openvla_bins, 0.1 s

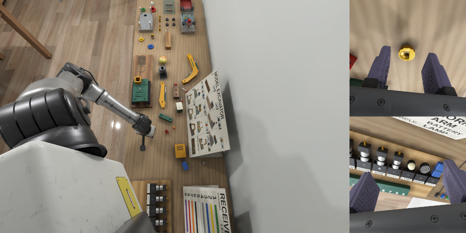R 30 555 565, -1 38 93, 50 80 -32, 94. L -156 101 914, 0 36 93, -97 -21 8, 48. Base. Head 61 69. Camera 937, 0 -36 -93

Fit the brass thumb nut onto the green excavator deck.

128 128 128 128 128 128 255 128 128 132 128 128 128 119 128 128 128 128 128
